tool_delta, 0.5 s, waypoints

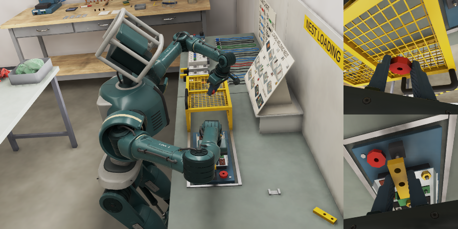R 74 898 1059, 1 97 26, -100 0 5, 22. L 117 787 1458, -32 89 32, -71 0 -71, 32. Base. Camera 986, -6 52 85, 99 11 0

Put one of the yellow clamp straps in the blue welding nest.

R501502502500500500479 L501500500500500500468 B500500500
